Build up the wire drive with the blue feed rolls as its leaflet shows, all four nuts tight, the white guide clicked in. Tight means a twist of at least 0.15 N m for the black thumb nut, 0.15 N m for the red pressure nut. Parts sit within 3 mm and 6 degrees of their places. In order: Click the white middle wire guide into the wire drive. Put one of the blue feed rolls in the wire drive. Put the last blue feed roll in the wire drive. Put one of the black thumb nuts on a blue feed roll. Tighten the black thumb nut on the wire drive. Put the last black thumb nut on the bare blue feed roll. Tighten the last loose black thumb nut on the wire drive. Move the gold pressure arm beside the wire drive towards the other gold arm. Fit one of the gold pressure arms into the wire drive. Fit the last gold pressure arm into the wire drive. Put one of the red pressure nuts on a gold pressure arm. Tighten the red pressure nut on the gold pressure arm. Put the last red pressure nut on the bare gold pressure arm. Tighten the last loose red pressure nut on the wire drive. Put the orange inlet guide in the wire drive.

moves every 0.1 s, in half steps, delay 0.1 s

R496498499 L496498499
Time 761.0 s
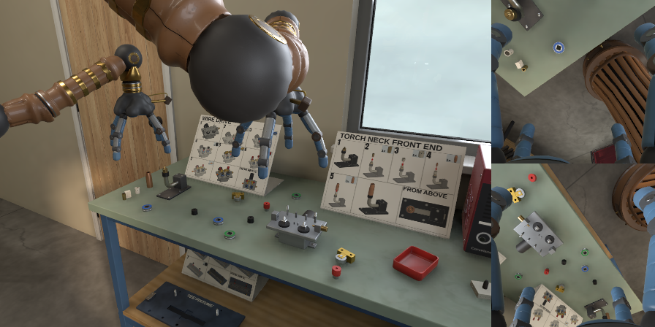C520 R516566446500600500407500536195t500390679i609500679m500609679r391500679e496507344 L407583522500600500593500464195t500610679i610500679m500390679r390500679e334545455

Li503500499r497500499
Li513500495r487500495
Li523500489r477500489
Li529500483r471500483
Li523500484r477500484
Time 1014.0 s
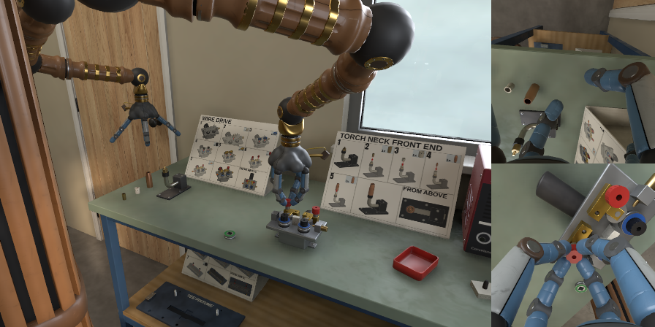C520 R530620494500600500432500427019t500483680i520500680m499522680r481500680e555499406 L382608621500600499466501594050t500535679i646500657m500465679r354500658e301514558

R498498498500552500500m501477487r521500487
R498498498500584500500t500515491i475501485m500475486r523500486e492530488
R500498498502594500500t500514492i476501486m499477487r521499487e493532486
R498498498502596500500t500517490i473502483m499473484r525499484e491534486
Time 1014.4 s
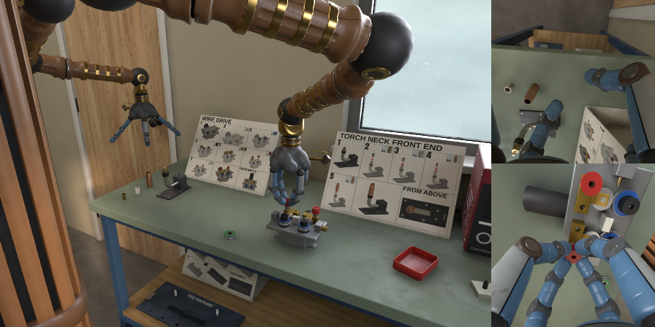C520 R530620494500600500407500464016t500483678i518499679m500519679r482501679e554503404 L382608621500600499466501594050t500535679i646500657m500465679r354500658e301514558

R498498498500596500500t500519488i470502480m499470481r527499482e491538486
R500498500500598500500m499471481e488542487
R498498500500600500500e487544485
R498498500500600498500e484544487
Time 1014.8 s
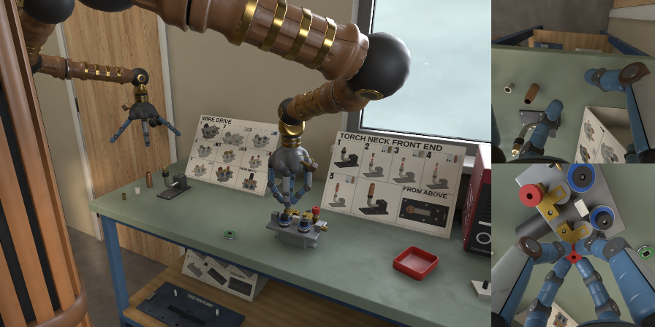C520 R530620494500600500404500528016t500483678i518499679m500519679r483501678e553511400 L382608621500600499466501594050t500535679i646500657m500465679r354500658e301514558

R498498500500598498500e482544486
R498498500500598500500e480546488
R500498500502600500500e478548487
R500498500502600498500e476548489
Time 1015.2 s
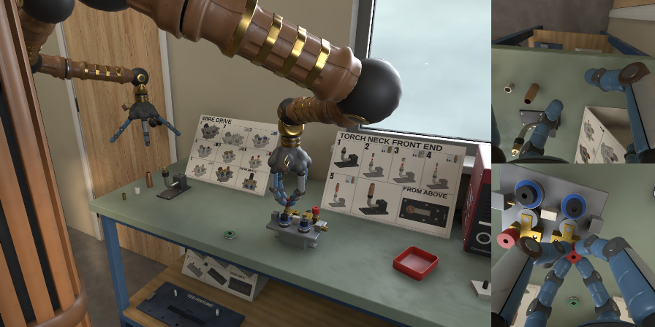C520 R530620494500600499459500591016t500483678i518499679m500519679r483500678e549521396 L382608621500600499466501594050t500535679i646500657m500465679r354500658e301514558

R500498502500600498500e473550492
R500498502500602500500e471552494
R500498502500604500500i470503480m498472482e467552493
R500498500500604498500e464554495
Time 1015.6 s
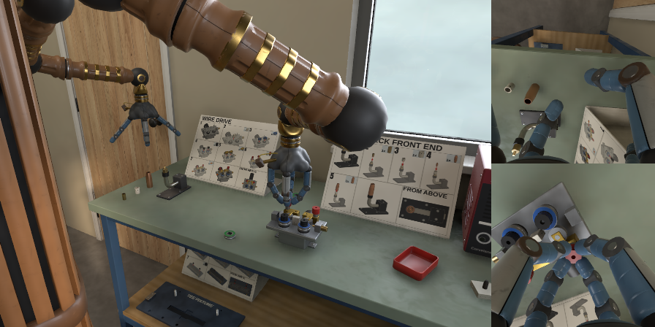C520 R530620495499600499535501594016t500483679i518499679m500518679r482500678e543532392 L382608621500600499466501594050t500535679i646500657m500465679r354500658e301514558

R500498500500604498500e462554496
R500498500500604498500e460554498
R502498500500604498500e455554501
R502500500500604498500e453554502
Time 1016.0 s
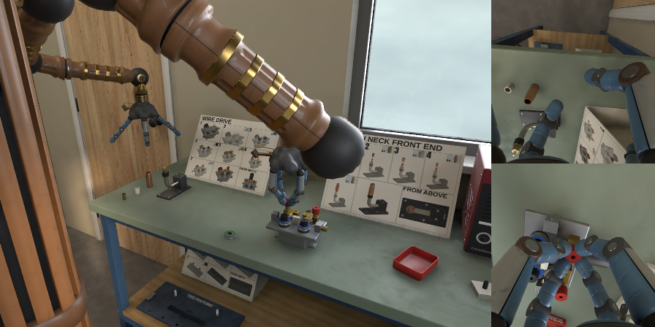C520 R530620494499600499592501539016t500483679i517499679m499518679r482500678e535544390 L382608621500600499466501594050t500535679i646500657m500465679r354500658e301514558

R502500500500604498500e450552506
R502498500500604498500e449550508
R502498498500598498500e451546510
R500498498500584498500i472503482m500473483e457538511
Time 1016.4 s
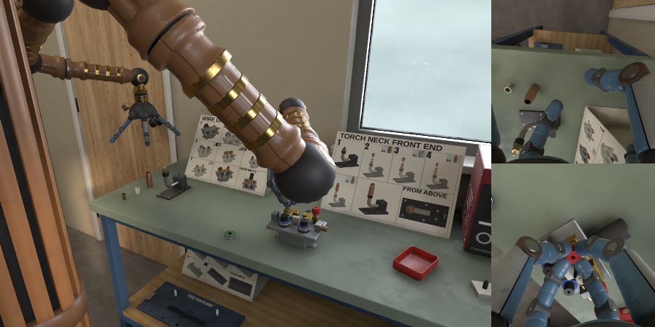C520 R530620494499600500596501471016t500483678i517499679m499518679r482500678e523556391 L382608621500600499466501594050t500535679i646500657m500465679r354500658e301514558

R500498498500566498500t500510495i485501492m500485493r515500492e465526511
R500498498500546498500t500499500i500499500m500499500r501500500e477518512
R500498498500504498500i501500500m500501500r499500500e501500506
R500500498500444498500t500499499i501500499m500501499r499500499e533474499
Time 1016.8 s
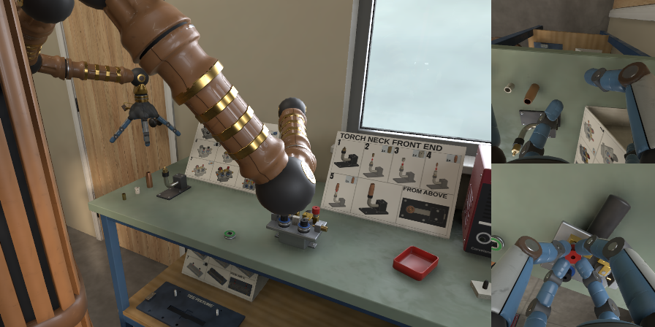C520 R530620494499600500568500427018t500482679i518499679m499520680r480500679e515562392 L382608621500600499466501594050t500535679i646500657m500465679r354500658e301514558

R500500498500408498500t500499499i501500499m500501499r499500499e552456495
R500500498500398500500t500498499i502500499m501502499r498500499e556452495
R501498496500396502500t500495500i505500500m501504500r496501500e553448499
R501498496500396502500t500495501m501503500r496502500e551446500
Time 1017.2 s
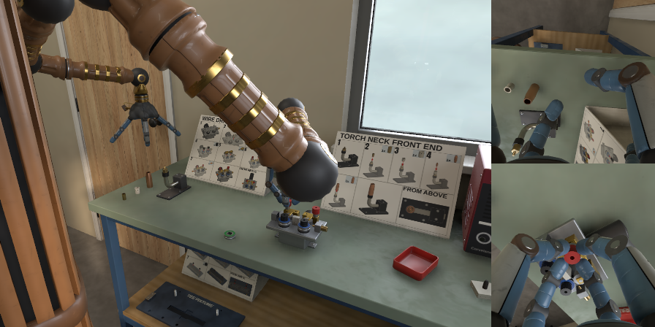C520 R531621495501600500599499485023t500479678i520500678m498522679r478499679e524555391 L382608621500600499466501594050t500535679i646500657m500465679r354500658e301514558

R498498498502396502500m501502500r498501500e551446502
R499498496502398502500t500499500e546446505
R499496496500398500500t500501500r501500500e543446509
R498498498500398500500t500501500e540446512
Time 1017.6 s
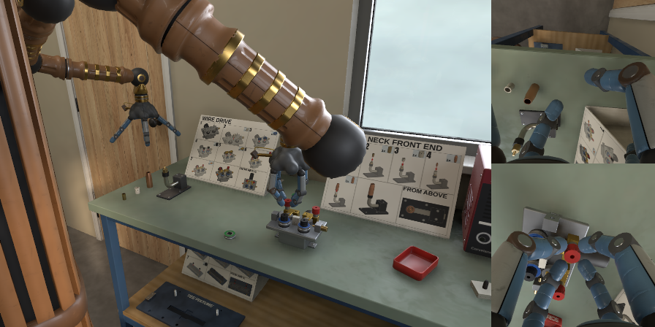C520 R531620495500600500586500552029t500475679i524500679m499524679r475500679e535543390 L382608621500600499466501594050t500535679i646500657m500465679r354500658e301514558

R498500498500398502500e536448514
R501498496500400502500e532446515
R501498496500400502500e529448516
R500498498500398502500e529450518
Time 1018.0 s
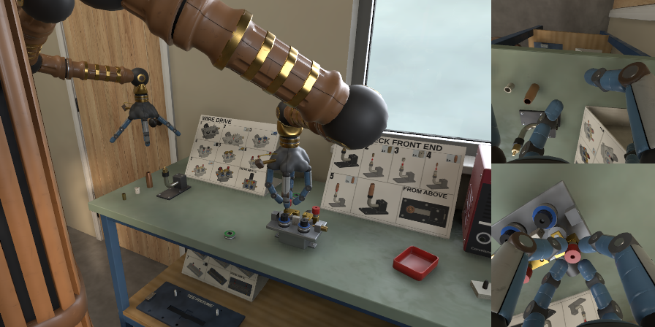C520 R530620495501600500514500599029t500476679i524500679m500524679r476500679e543531392 L382608621500600499466501594050t500535679i646500657m500465679r354500658e301514558

R500498498500398502500e525452519
R500496498502398500500e523452519
R499498496502400500500e520452521
R499498496500402502500
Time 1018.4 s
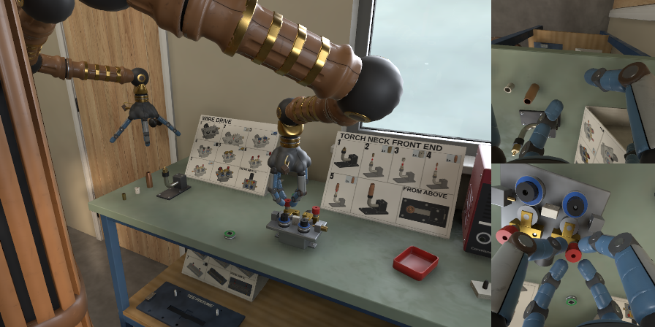C520 R530620495501600500440500580029t500476679i524500679m500524679r476500679e549520396 L382608621500600499466501594050t500535679i646500657m500465679r354500658e301514558

R500498498500404502500
R501498496500404500500
R501498496500402500500e512458523
R498498498500402500500e511458527
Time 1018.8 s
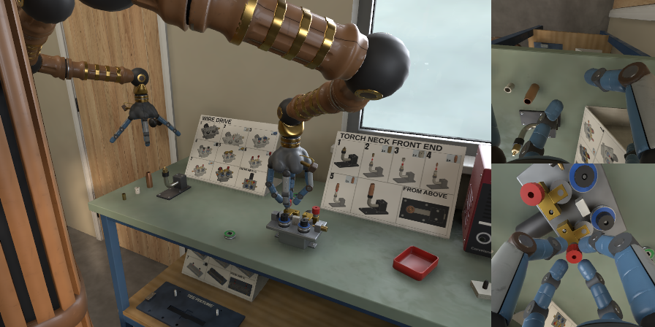C520 R530620494500600500401500517029t500476679i524500679m500524679r476500679e552511400 L382608621500600499466501594050t500535679i646500657m500465679r354500658e301514558

R498498498500404500500e509462524
R499498496500404500500e506466522
R501498496500410500500t500504500i497500500m500497500r503500500e504470521
R500498498502434502500t500505500i495500500m500496500r505500500e503480517
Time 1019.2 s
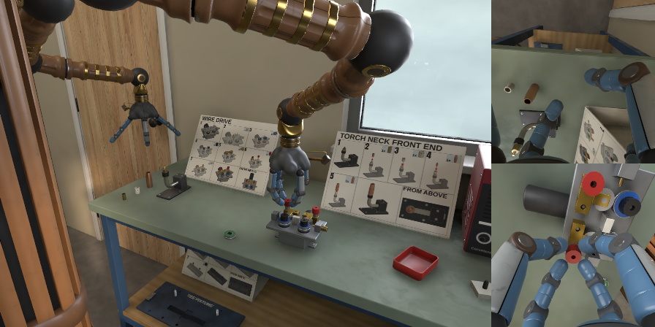C520 R530620494500600500416500446028t500476679i524500679m500524679r476500679e554502405 L382608621500600499466501594050t500535679i646500657m500465679r354500658e301514558

R500498498502462502500t500505500m500496500r505500500
R498498498500484500500t500505500i495500500m500495500r505500500
Rt500505500i495500500m501500500r505500500
Rt500502499i498500499m501498499r502500499
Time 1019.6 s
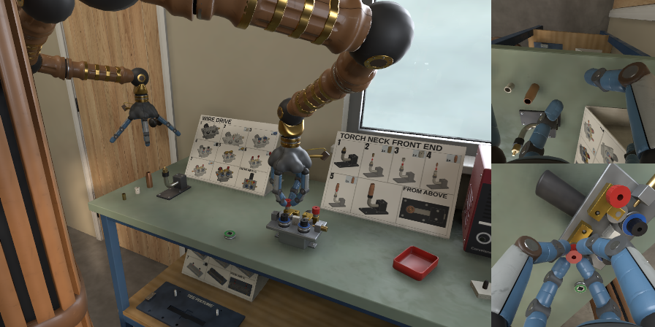C520 R530620494500600500433500426020t500481679i520500679m499521679r480500679e555499407 L382608621500600499466501594050t500535679i646500657m500465679r354500658e301514558

Rt500509494i487500492m500486492r513500492
R499500496500510500500t500516489i476500484m500475485r523500485
R500498498500544500500t500520488i471500481m500471482r528500482
R500498498500578500500t500519488i472501482
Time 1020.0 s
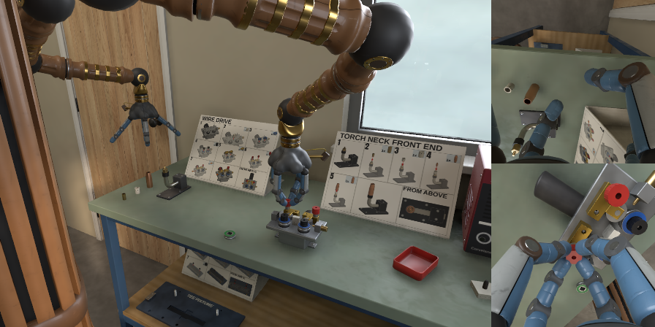C520 R530621494500600500427500431016t500483678i518500678m500519678r482500678e555499407 L382608621500600499466501594050t500535679i646500657m500465679r354500658e301514558

R500498498502594500500e493532484
R498498498502596500500t500518489r526500483e493532486
R498498498500596500500e490536488
R498498498500598500500e488540487
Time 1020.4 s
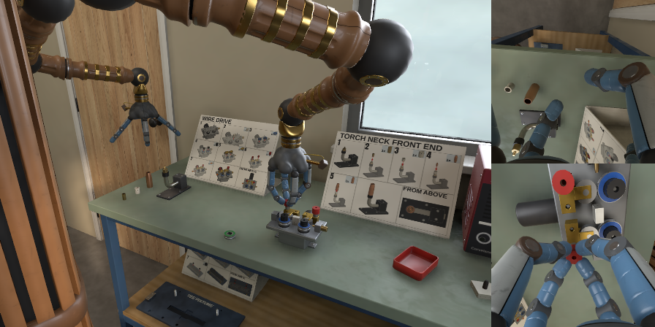C520 R530621494500600500400500495016t500484678i518500678m500519678r483500678e554506402 L382608621500600499466501594050t500535679i646500657m500465679r354500658e301514558

R498498500500600498500
R498498500500600498500
R498498500500600500500e484544487
R498498500500598500500e484542489
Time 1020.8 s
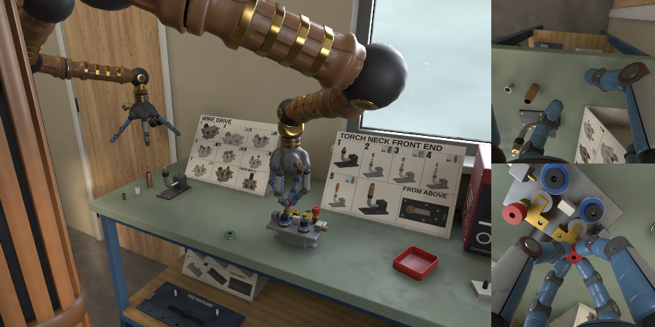C520 R530621494500600500425500566016t500483678i518499678m500519678r483500678e551515398 L382608621500600499466501594050t500535679i646500657m500465679r354500658e301514558

R500498500500598500500e480544488
R500496500502600500500e476548487
R500496500502600498500e474550488
R500498500500602498500e473550490
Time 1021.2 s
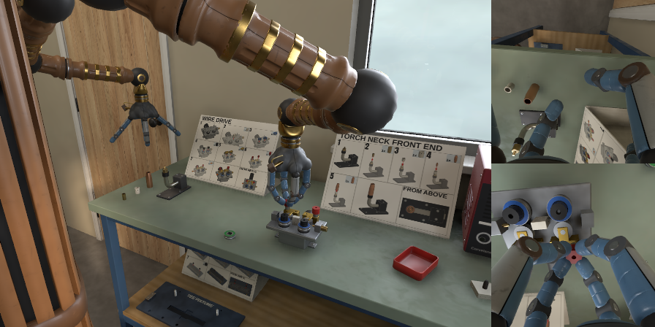C520 R530621494500600500492500600016t500483678i518499678m500519678r483500678e547525394 L382608621500600499466501594050t500535679i646500657m500465679r354500658e301514558

R500498500500604500500m499474483e469552493
R500498500500604500500e465554493
R500498500500604498500e462554494
R500496498500606498500e460554496
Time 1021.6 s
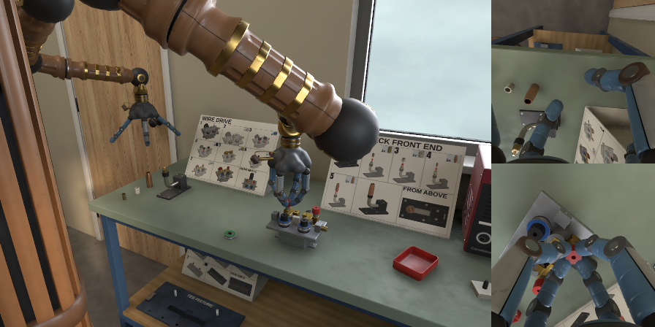C520 R530621494499600499566501575016t500483678i518499678m499518678r483499678e540536391 L382608621500600499466501594050t500535679i646500657m500465679r354500658e301514558

R502496498500606498500e458554497
R502496500500604498500e454554503
R502496500500604498500e452552504
R502496500500604498500e449550508
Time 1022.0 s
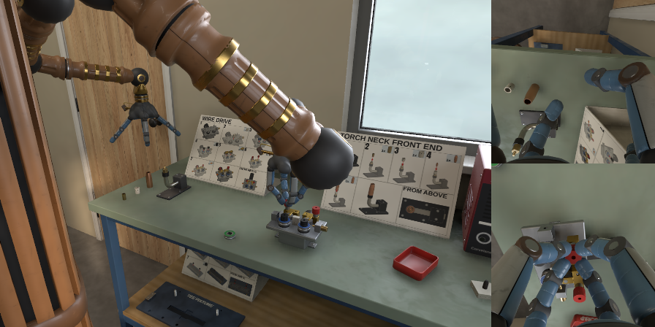C520 R530621494499600499600501504016t500483678i518500678m499518678r482499678e530549390 L382608621500600499466501594050t500535679i646500657m500465679r354500658e301514558

R502498500500600498500e451546510
R502498498500588498500t500519488m501474483e457538511
R500498498500570498500t500512493i484500490m501484491r517501490e465530511
R500498498500550498500t500502499i497500499m500497499r503500499
